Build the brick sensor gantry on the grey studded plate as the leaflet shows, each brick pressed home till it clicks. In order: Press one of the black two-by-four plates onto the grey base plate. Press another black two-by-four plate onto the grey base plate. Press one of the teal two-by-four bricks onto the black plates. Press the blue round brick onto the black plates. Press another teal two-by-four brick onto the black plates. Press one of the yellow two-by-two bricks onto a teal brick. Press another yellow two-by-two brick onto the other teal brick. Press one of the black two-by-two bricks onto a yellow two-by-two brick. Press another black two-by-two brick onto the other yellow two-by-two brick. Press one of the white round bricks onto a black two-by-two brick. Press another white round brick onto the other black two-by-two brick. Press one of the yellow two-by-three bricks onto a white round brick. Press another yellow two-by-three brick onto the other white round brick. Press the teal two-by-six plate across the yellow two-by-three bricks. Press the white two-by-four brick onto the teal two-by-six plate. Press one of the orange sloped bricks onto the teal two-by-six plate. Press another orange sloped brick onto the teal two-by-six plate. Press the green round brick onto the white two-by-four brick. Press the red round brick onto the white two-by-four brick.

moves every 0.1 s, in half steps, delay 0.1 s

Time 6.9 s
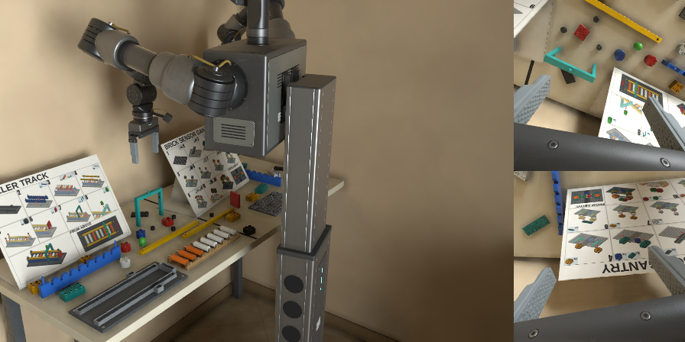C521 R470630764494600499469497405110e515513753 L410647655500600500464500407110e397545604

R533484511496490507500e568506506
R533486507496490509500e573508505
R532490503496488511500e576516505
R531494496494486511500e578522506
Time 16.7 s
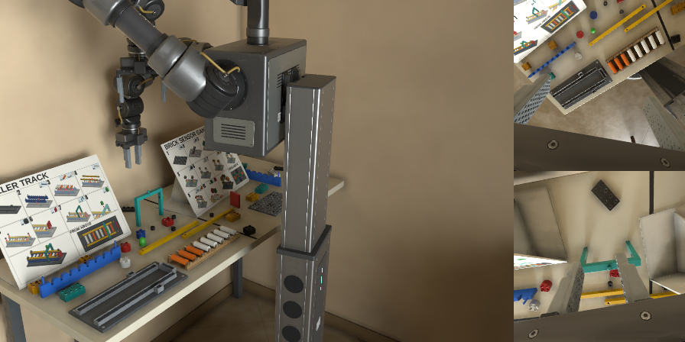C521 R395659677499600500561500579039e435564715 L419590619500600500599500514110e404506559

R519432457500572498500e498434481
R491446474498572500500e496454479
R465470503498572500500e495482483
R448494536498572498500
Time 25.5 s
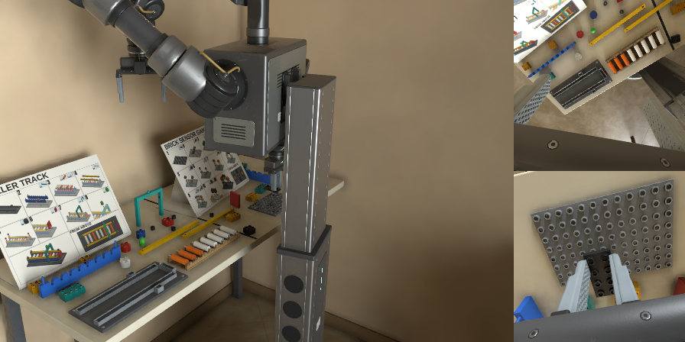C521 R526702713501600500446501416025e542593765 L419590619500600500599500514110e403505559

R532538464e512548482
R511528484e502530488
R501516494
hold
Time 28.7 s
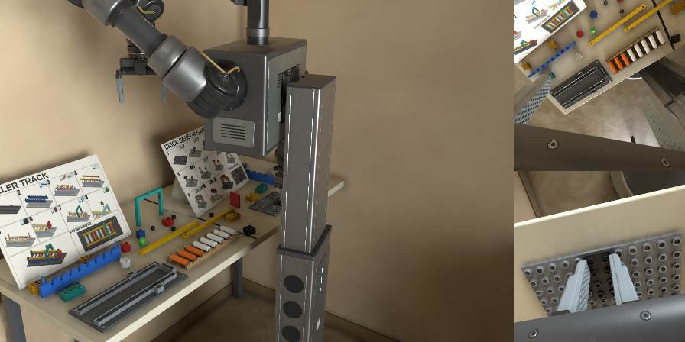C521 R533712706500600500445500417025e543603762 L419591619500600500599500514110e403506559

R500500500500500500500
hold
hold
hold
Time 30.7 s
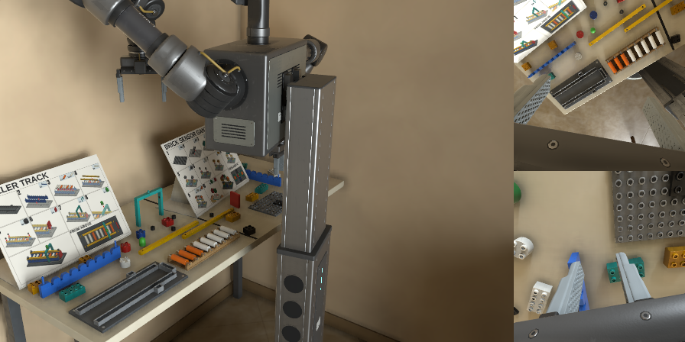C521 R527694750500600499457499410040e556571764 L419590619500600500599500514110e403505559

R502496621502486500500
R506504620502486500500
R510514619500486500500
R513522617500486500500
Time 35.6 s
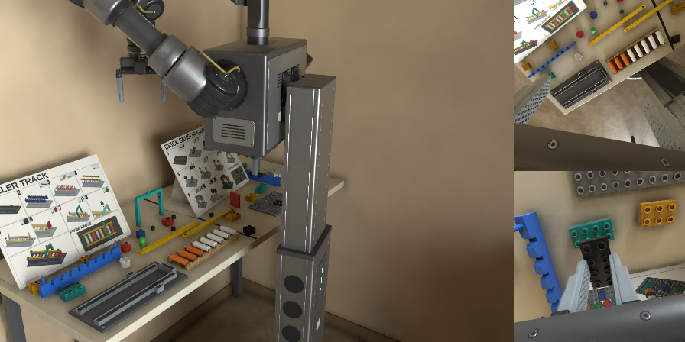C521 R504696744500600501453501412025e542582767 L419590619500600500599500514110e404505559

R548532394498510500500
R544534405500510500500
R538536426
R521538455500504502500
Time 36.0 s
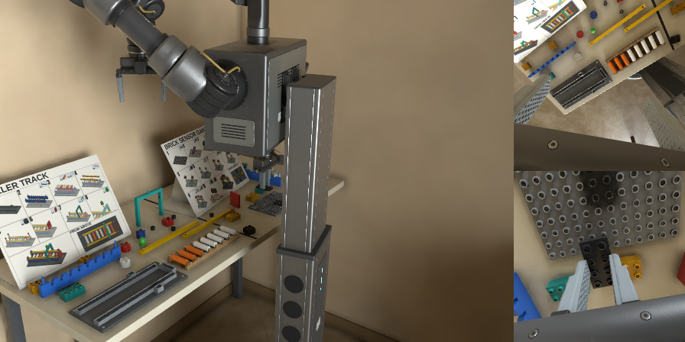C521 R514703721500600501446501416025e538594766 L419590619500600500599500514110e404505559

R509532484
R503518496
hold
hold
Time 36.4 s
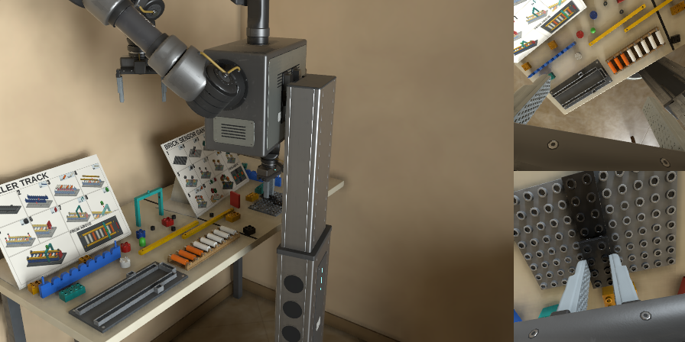C521 R516709717499600500445500417025e538597765 L419590619500600500599500514110e403505559

hold
R498504500498500498500
R498510502
R500514502
R500512500
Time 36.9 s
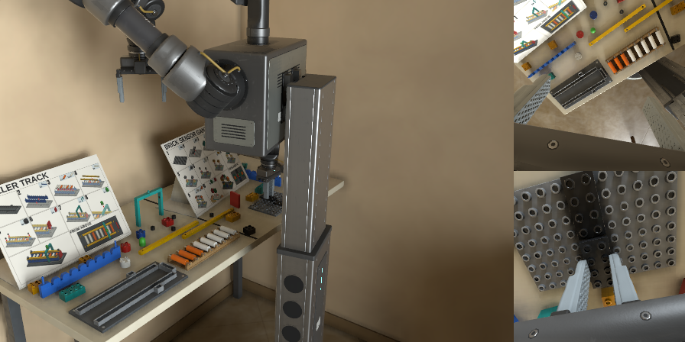C521 R516709717500600500445500416025e537598765 L419590619500600500599500514110e404505559

R500516498e486510499
R500520500e488510500
R500524500
R500528500
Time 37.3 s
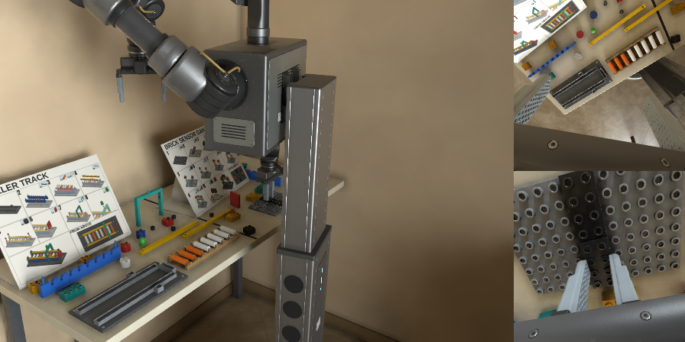C521 R516711717500600500445500417025e536599764 L419590619500600500599500514110e404505559

hold
R500522500
R500512500
R500502500
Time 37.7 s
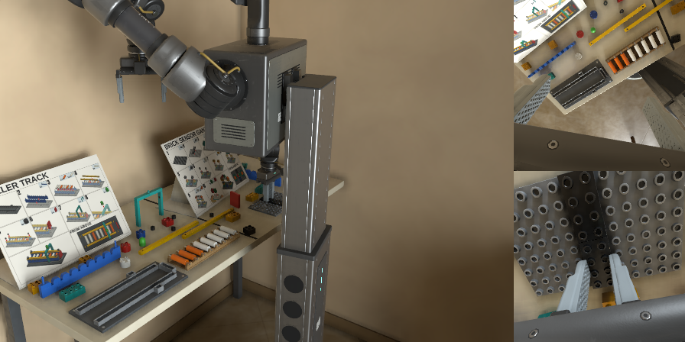C521 R516712717500600500445500417025e536599764 L419590618500600500599500514110e403505559

R500500500
hold
hold
hold
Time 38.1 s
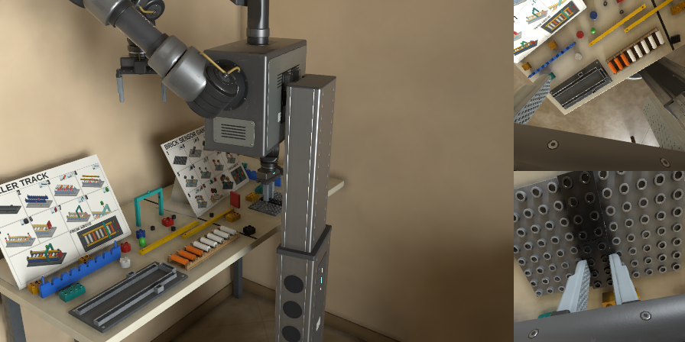C521 R516712718500600500445500417025e536599764 L419590619500600500599500514110e404505559

hold
R500500500500500500521
hold
hold
hold
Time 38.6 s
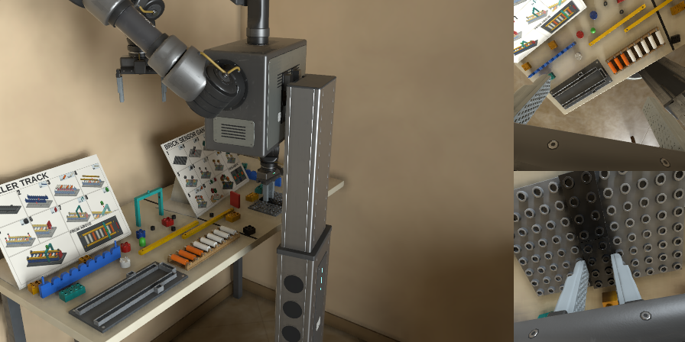C521 R516712718500600500445500417036e536599764 L419590619500600500599500514110e404505559

R500500498
hold
R500488500500496500500
R499464504500490500500
R495454513500474500500
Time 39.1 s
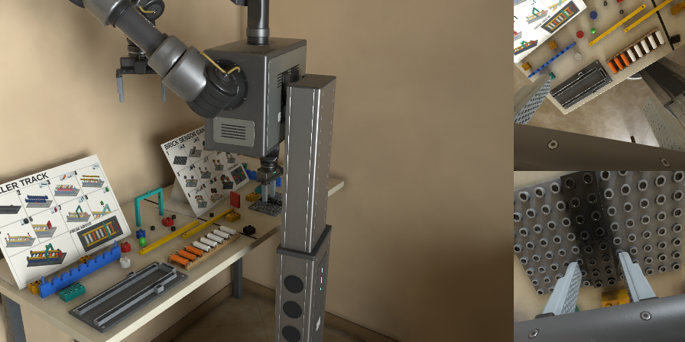C521 R516710718500600500446500416046e536599764 L419590619500600500599500514110e404505559

R492464527500454500500
R491480535500440500500
R492490541500436498500
R490494539500436498500
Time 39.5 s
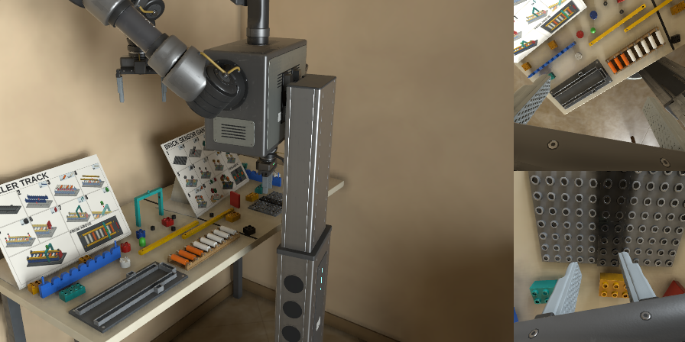C521 R514704723500600500476500403046e539592766 L419590619500600500599500514110e404505559

R488498538500434500500
R486498536500434500500
R488498536500434500500
R489498534500436500500
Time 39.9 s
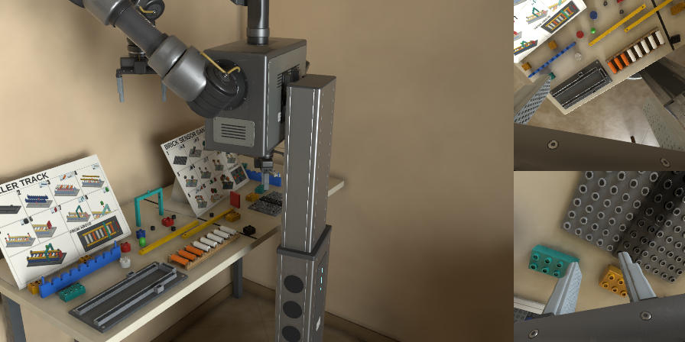C521 R512703730501600500520500402046e540589767 L419590619500600500599500514110e404505559

R488500536500436500500
R490500537500434500500
R492500539500434500500
R496500540500434500500
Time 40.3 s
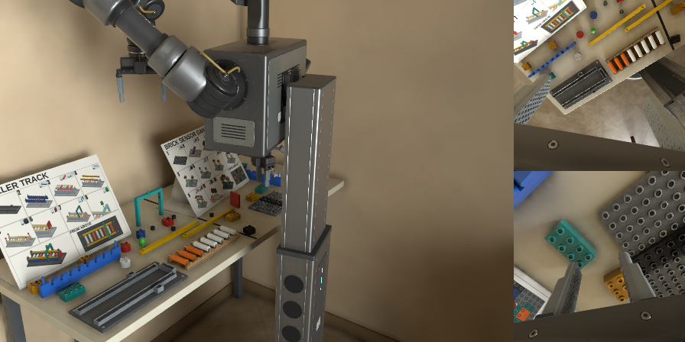C521 R510703738501600500565500424046e541586767 L419590619500600500599500514110e404505559

R497500544500434500500
R498508538500446502500e498492502
R499520526500462502500
R500522512500480500500
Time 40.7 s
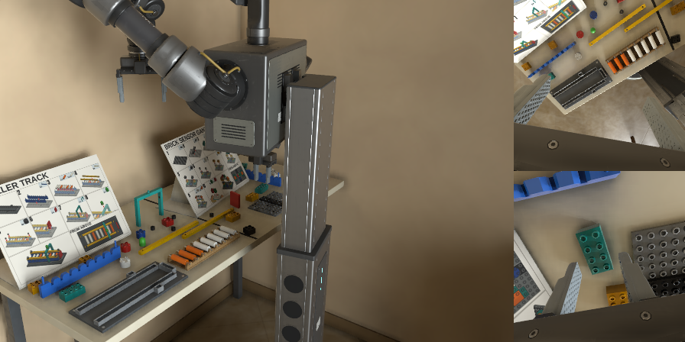C521 R509704745500600500587500450046e542584767 L419590619500600500599500514110e404505559

hold
R500504500
hold
hold
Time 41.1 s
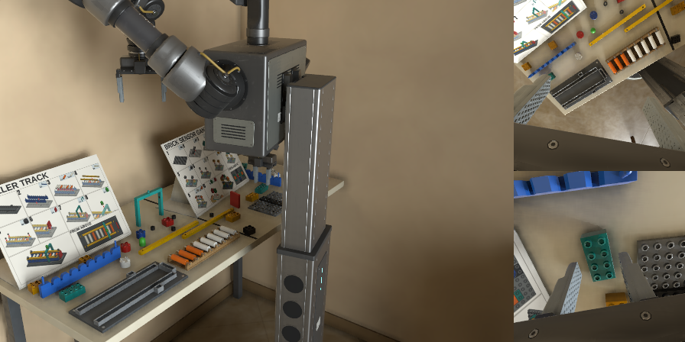C521 R509707746500600500589500455046e540586767 L419590619500600500599500514110e404505559

R500518500
R500534500502502500500
R500536500
R500524500
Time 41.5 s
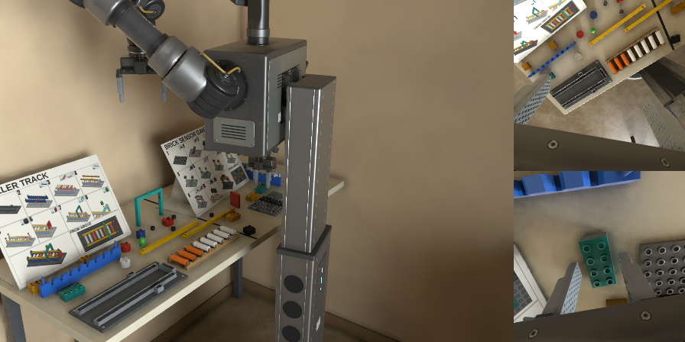C521 R509712746500600501589500455046e538589767 L419590619500600500599500514110e404506559

R500512500
hold
hold
hold
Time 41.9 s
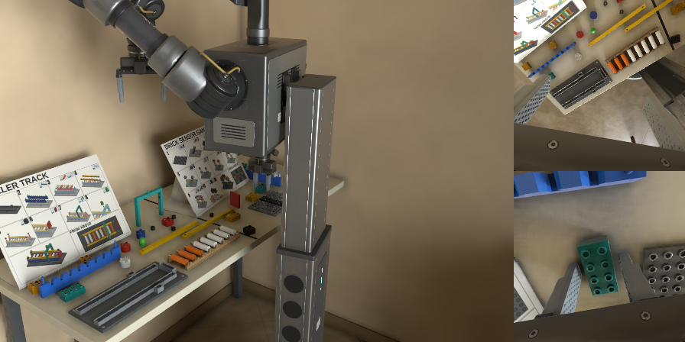C521 R509713746500600501589500455046e537590767 L419590619500600500599500514110e404506559

hold
R500498500500500500460
R500498500500500500460
R500500500500500500460
R500500500500500500468
hold
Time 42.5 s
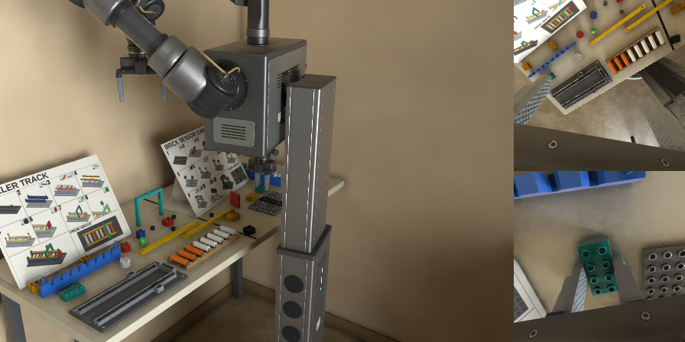C521 R509713746500600501589500455031e537590767 L419590619500600500599500514110e404506559

hold
R500486498500496500500
R503464496500490500500
R509454487500476500500
R522464474500456500500
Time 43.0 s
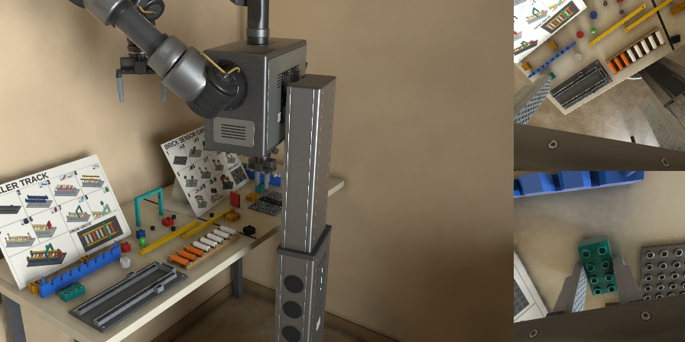C521 R510710746500600501590500457030e539588767 L419590619500600500599500514110e404506559

R530480465500442500500
R532492464498436500500
R528498465498434500500
R528500465500434500500
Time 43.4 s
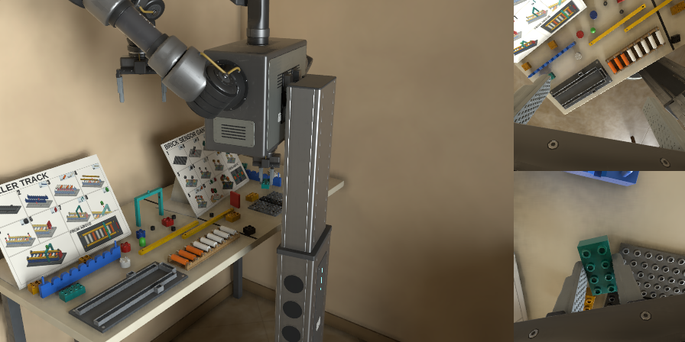C521 R514705740500600500600500491030e543585767 L419590619500600500599500514110e404506559

R528500465500434500500
R529500467500434500500
R533500470500434500500
R538500473500434500500
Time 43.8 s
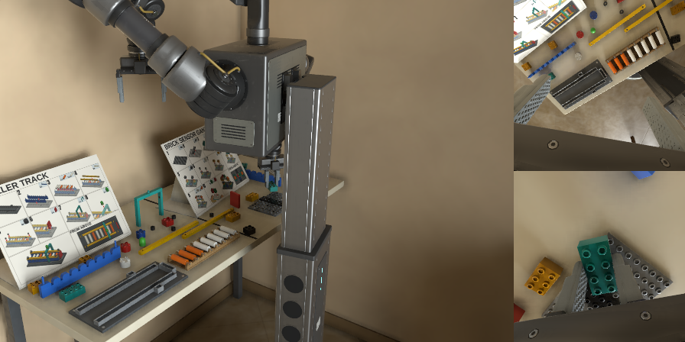C521 R521705733500600500591500541030e545585766 L419590619500600500599500514110e404506559

R540500474500434502500
R544500474500434502500
R539508477500446500500
R526520485500464500500e490516500
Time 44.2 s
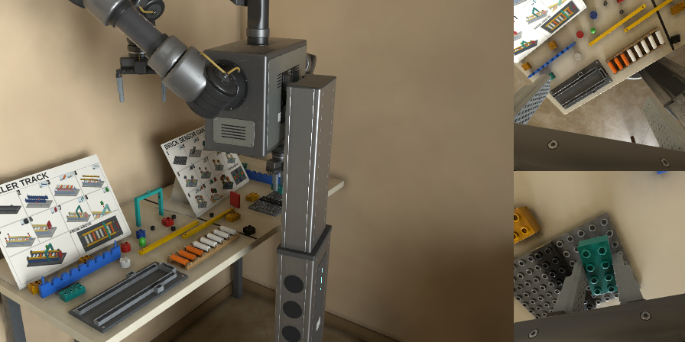C521 R528705729499600500569501573030e548585765 L419590619500600500599500514110e404506559

R512522492500482500500
R502512498500492500500
hold
hold
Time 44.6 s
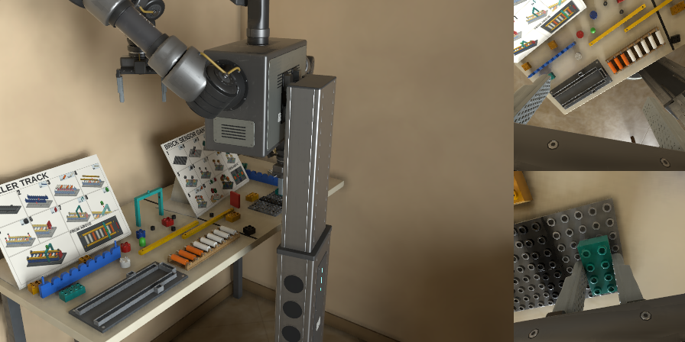C521 R531709727499600500555500584030e546588765 L419590619500600500599500514110e404506559

R500500500
hold
R496504499
R494506499
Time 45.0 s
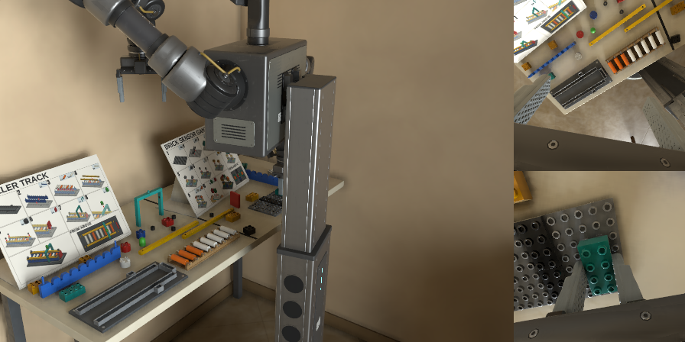C521 R531709727500600500555500584030e546588765 L420590619500600500599500514110e404506559

R496506501
R498506502502500500500
R500506500
R500508498
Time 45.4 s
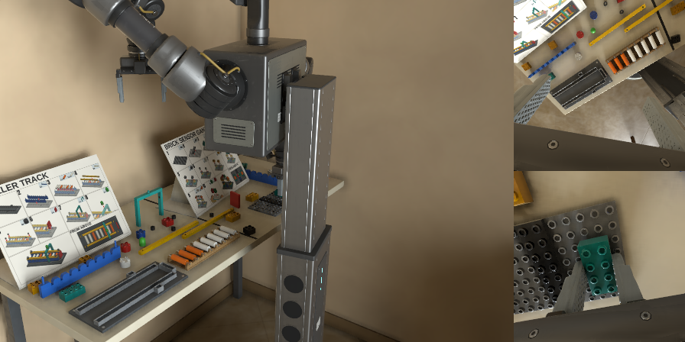C521 R530710727499600500555500584030e545589765 L419590619500600500599500514110e404506559

R502514498
R500520498
R500526500
R500526500
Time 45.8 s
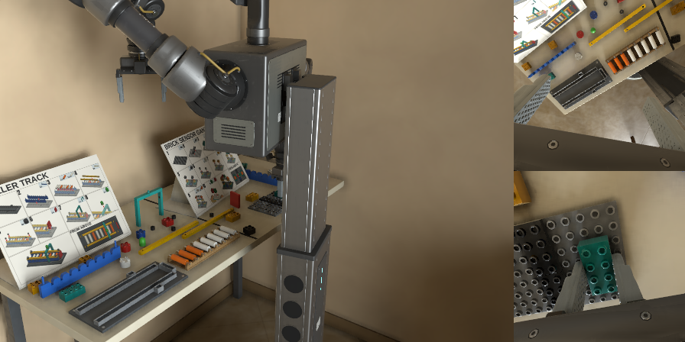C521 R530711727499600501555499584030e544590765 L419590618500600500599500514110e404505559

R500524500
hold
R500514498
R500504498
